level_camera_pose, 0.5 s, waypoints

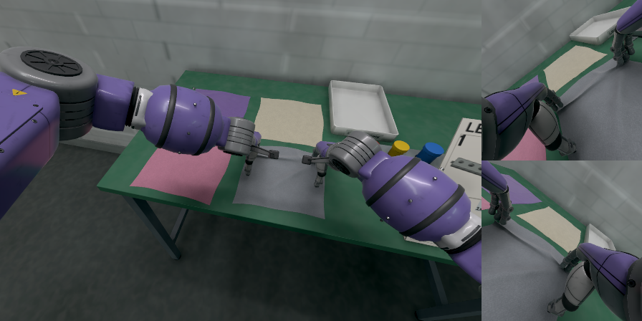R 220 505 384, 0 100 1, 17 -1 99, 71, tips 15 4 124, 21 90 125, 4 90 125, -12 90 122. L 32 505 424, 1 100 1, -24 1 -97, 71, tips 15 -4 124, 21 -90 126, 4 -90 125, -13 -90 122. Base. Head 12 50. Camera 540, 0 77 64, 100 0 0
R555626346500600501517499599071t500500500i500500500m500500500r500500500 L508626356501600501476501403071t500500500i500500500m500500500r500500500 B500500500 E500500

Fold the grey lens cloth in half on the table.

R555626345500600500517500599071 L508626354500600501476501403071m500501500
